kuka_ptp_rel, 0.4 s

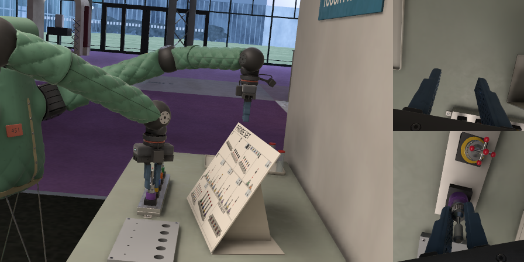R joints 127 33 -128 111 -66 66 108, 713 -115 926, 0 1 -100, 71 70 1, 16. L joints 121 43 -111 82 111 -93 53, 873 329 1092, 0 0 -100, 30 -95 0, 46. Torso joints 513. Base. Camera 1301 -1466 1375, -32 93 -19, 94 34 8

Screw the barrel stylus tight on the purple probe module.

R: PTP_REL {A1 4.58, A2 -3.40, A3 -6.35, A4 -0.12, A5 4.99, A6 -4.77, A7 41.71}
R: GRIP(0.0)
L: PTP_REL {A1 0.04, A2 -0.04, A3 0.02, A4 -0.06, A5 0.03, A6 -0.07, A7 -0.01}
SET_torso({t1 -0.9})
